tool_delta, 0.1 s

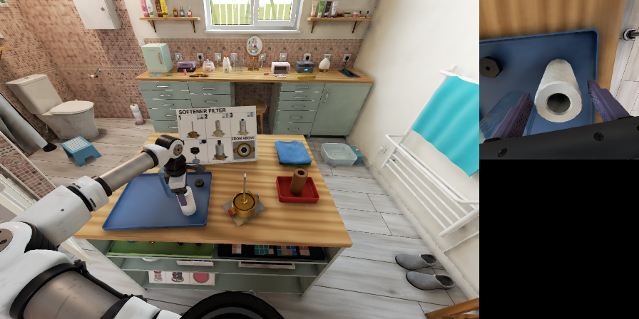R -214 541 439, 0 100 0, 18 0 -98, 78. Base. Head -6 40. Camera 655, 0 64 77, 100 0 0

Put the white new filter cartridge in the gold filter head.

R500500502500500500496 B500500500 E499500
